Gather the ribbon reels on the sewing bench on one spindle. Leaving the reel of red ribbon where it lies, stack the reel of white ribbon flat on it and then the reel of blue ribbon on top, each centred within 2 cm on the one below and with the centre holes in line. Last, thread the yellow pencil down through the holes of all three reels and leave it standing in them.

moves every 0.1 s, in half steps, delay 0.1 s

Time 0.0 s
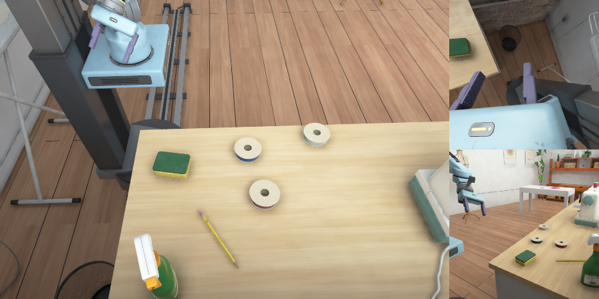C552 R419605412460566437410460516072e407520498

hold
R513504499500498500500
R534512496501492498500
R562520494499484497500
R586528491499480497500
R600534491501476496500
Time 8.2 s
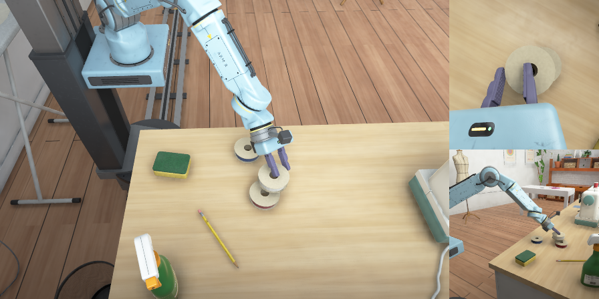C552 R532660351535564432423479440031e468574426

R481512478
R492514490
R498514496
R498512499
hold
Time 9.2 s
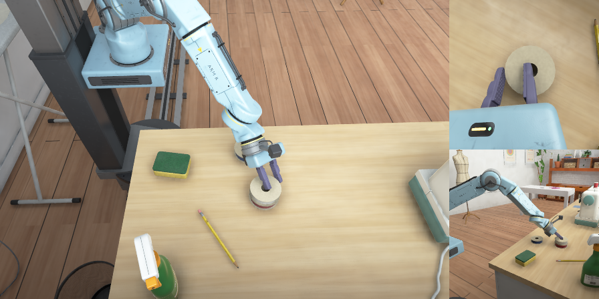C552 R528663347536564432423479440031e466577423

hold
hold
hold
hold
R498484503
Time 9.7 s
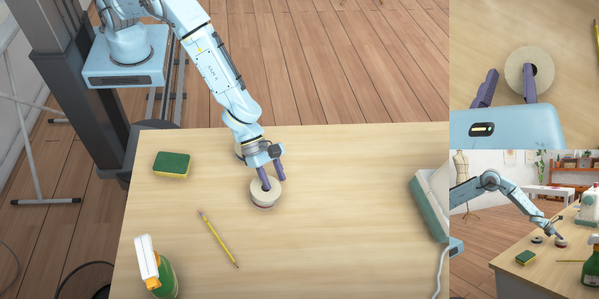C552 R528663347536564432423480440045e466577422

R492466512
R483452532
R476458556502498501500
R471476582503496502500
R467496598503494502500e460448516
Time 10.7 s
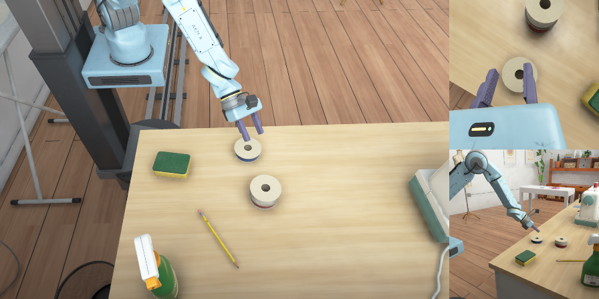C552 R515657385540567437429480433045e454555432

R491516530
R498508513
hold
hold
hold
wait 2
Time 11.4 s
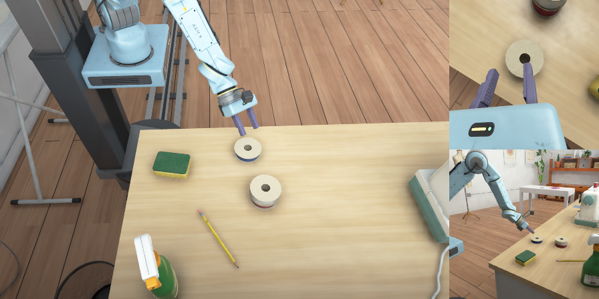C552 R514659389540567438429480433045e454555432

hold
R507512493500498500500
R515524486
R517530482
R516528484499500502500
R510524490
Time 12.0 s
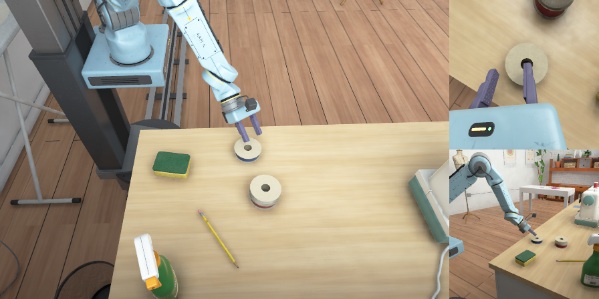C552 R517665386540568438430479432045e458560429

R506520492
R503516495
R502512497
R501508498
hold
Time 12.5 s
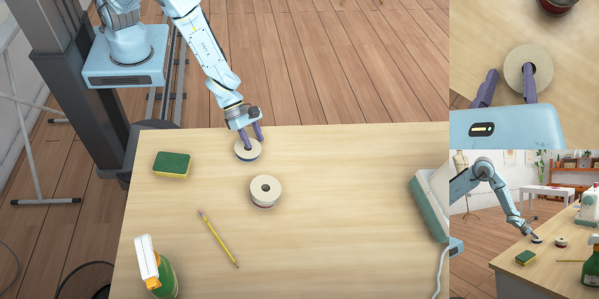C552 R518669384540567438430479432045e459564427

hold
R500502500500500500460
R500500500500500500460
R502500501500500500460
R502500501500500500466
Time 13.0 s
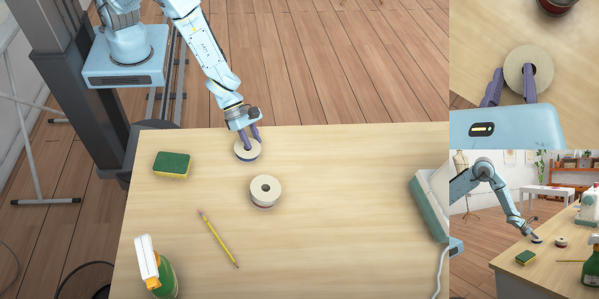C552 R518669384540567438430479432033e459564427

R500500500
hold
hold
hold
R501484498
R501466496
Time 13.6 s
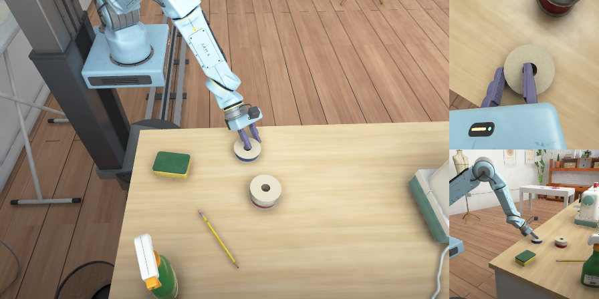C552 R518669384540568438430479432031e459563427

R503448485500502500500
R507440471500504500500
R514440451500508500500
R517450436500510500500
R517472432500508500500
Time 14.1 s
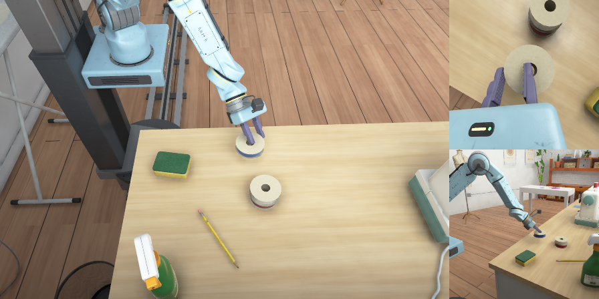C552 R520655376537568436427479435031e459556434

R514492440500508500500e516522491
R510504456
R507504476500504500500
R502500489
hold
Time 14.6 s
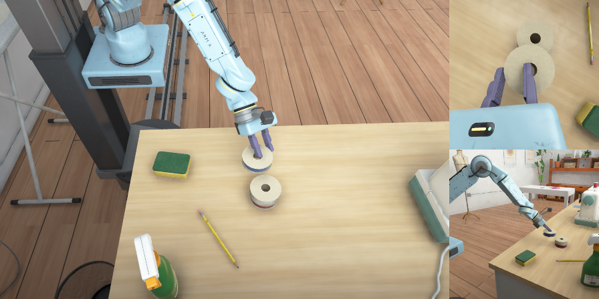C552 R523653364533568434423479440031e462561432

hold
hold
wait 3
R506502485
R510504468
R515506450
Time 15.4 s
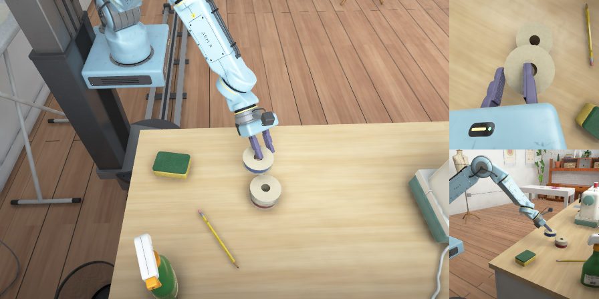C552 R524653362533568434423479439031e463563431

R517504439
R517508444
R513508456
R506510473497500501500
R503514485
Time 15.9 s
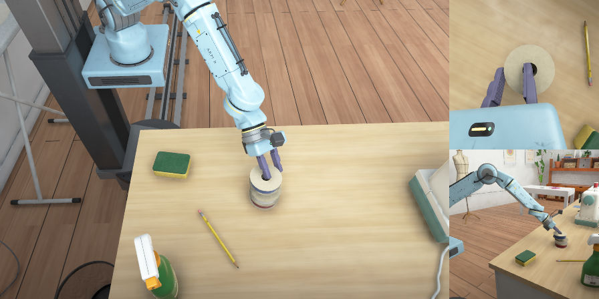C552 R528656348533568434423479440031e468571428

R503512495
R501512498
hold
hold
hold
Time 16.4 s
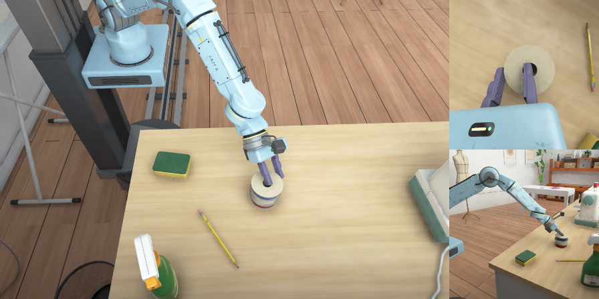C552 R528658347533567434423479440031e469573427

R499504502502500501515
R499504502502500501513
hold
hold
hold
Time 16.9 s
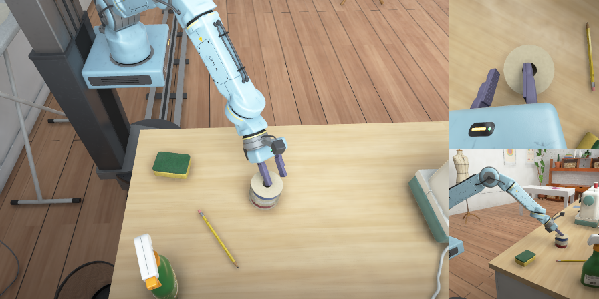C552 R528658347533567434423479440044e469573428

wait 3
R495484504
R489464505500500500483
R471448493501500498500
R452450475503502495500
R429468452506504492500
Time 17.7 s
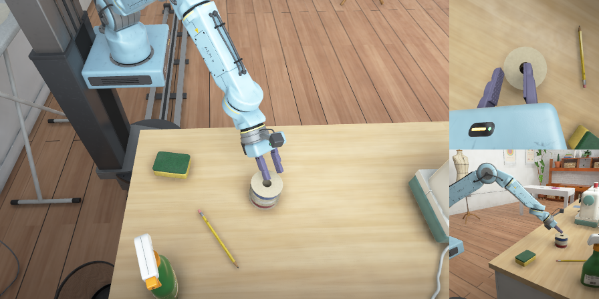C552 R524650346534568434423480440027e464566429

R420490440507504490500e460494473
R425502439507504490500e487506487
R442502453506502492500e490510486
R446506458505502493500e475510476
R437522450506504492500e454520457
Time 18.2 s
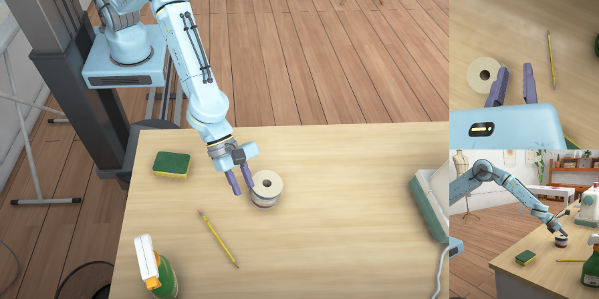C552 R506648332538568437420490441027e457567423

R435544446506502492500e443536442
R436562449506502492500
R448566460505502493500
R468554476503502495500
R481534485
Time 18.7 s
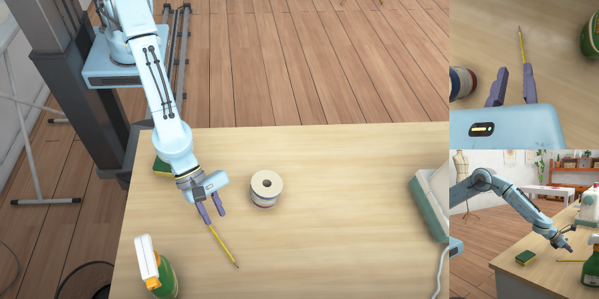C552 R490661320541568439418499443027e446578410

R490516493
hold
hold
R500500500
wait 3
R510510500
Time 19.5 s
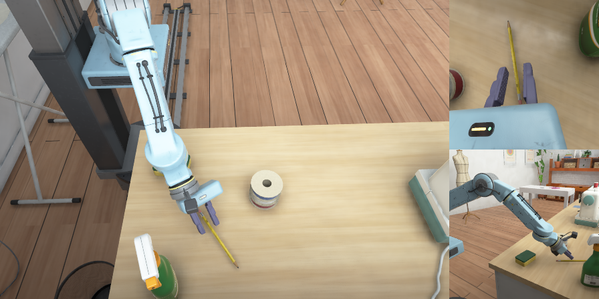C552 R488664318541568439417499444027e445580409

R522520500501500498500
R526528501
R522526500
R516522498
R509518497
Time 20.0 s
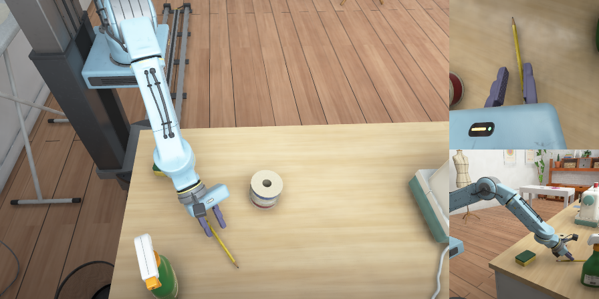C552 R493670318541568440417500444027e449585408

R504512498
R503512499
hold
hold
hold
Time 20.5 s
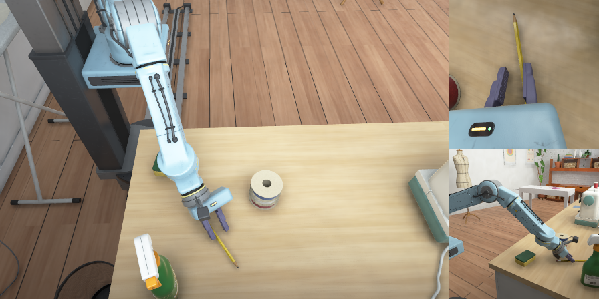C552 R494672318542568439417501444027e450587408

R501508498502500501473
hold
hold
hold
hold
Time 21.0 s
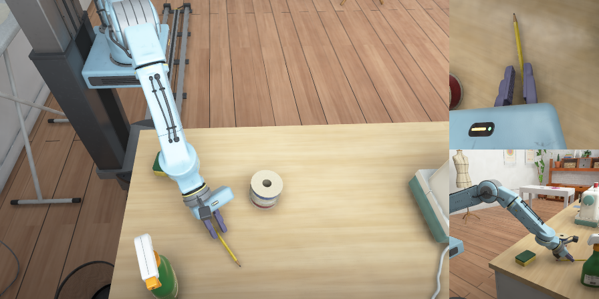C552 R495672318542568440418501443007e449587408

hold
hold
hold
R497486498
R498464499501504498500
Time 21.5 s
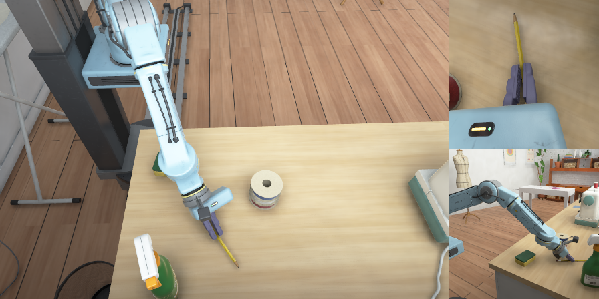C552 R494670317541568440417501444006e449587407

R504448505507512490500
R505452511512520482500
R508450513518530474500
R509448516523538467500
R514448519526540465500
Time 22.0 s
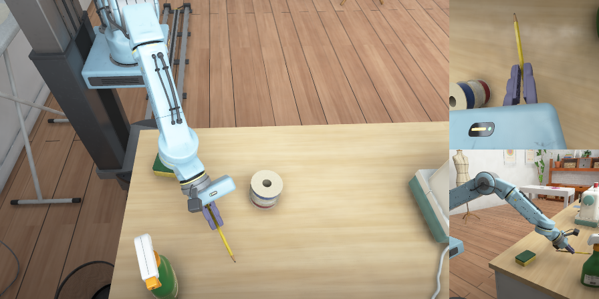C552 R496658321541569440410524465006e451577413

R512448518528542463500
R514446522529546461500
R515446527531550458500
R519448532532552454500
R521450533532552454500
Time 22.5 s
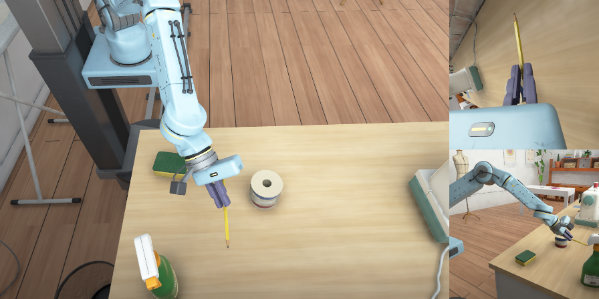C552 R500644327542570442421560515006e459567424

R522450535533552455500e534472550
R523456540535554456500e534474550
R525462541536556454500e526474547
R522470542537558453500e527480545
R527476545537562450500
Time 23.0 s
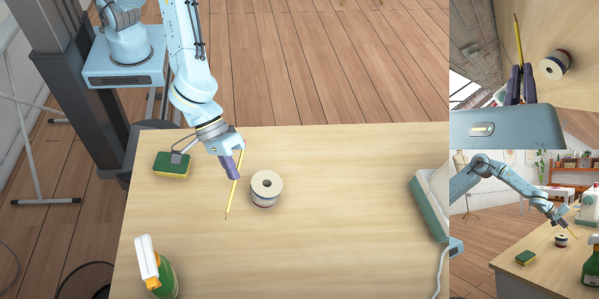C552 R506633338542571444472569567006e466560437

R529482549539564449500
R528486548539562449500
R528494548538562451500
R526502547537562453500
R523506540535556456500
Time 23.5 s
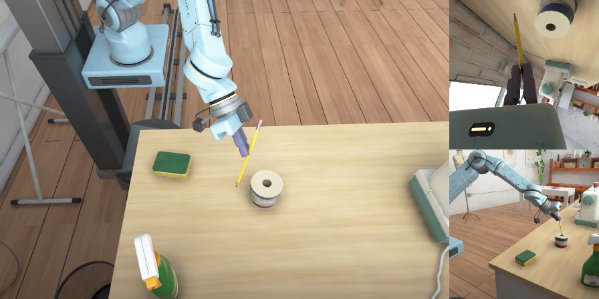C552 R513630351542572445545537582006e472556449

R521508533531550461500
R517508528526540469500
R516506523519530476500
R510504517514522483500
R505504511510514490500
